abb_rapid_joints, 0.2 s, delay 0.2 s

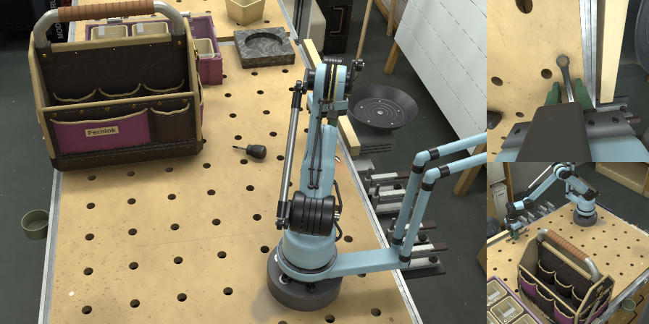R joints 20 46 129 0 90 -21, 445 -160 12, 0 0 -100, 3 -100 0, 30. Camera -702 251 1030, 72 -12 -68, -16 -99 1
MoveAbsJ [19.8,45.8,129.1,0.0,90.1,-21.4], vmax, fine, tool0;
g_MoveTo 30.0;

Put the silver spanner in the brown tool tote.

g_MoveTo 1.5;
